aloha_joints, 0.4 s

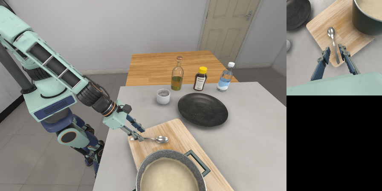R joints 104 35 29 113 -157 -8 -58, 211 -560 1001, 38 -42 -83, -74 -67 0, 36. Torso joints 430. Camera 8 -841 1511, 50 58 -64, 72 -69 -6
[1.816, 0.605, 0.508, 1.965, -2.735, -0.144, -1.008, 0.26, 0.430]

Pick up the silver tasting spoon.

[1.807, 0.630, 0.504, 1.957, -2.735, -0.126, -1.014, 0.26, 0.430]
